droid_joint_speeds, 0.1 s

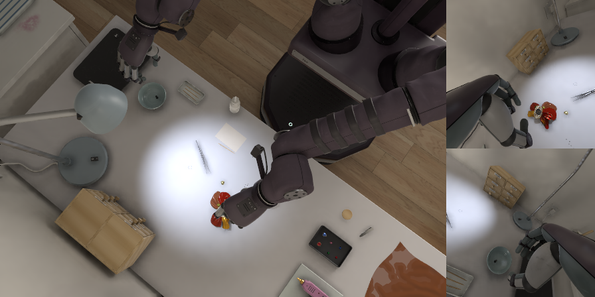R joints 57 11 37 110 -28 20 -2, 550 -482 147, 0 1 -100, 100 -8 0, 40, tips 15 14 140, 21 70 141, 4 69 140, -12 70 136, -28 73 121. L joints -33 43 -7 89 -38 24 32, 696 -53 154, 0 0 -100, -93 36 0, 15, tips 15 -19 122, 15 -64 123, 7 -35 80, -9 -32 70, -22 -32 62. Torso joints 405. Camera 735 -71 1034, -15 -11 -98, -61 79 0

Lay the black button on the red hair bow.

done
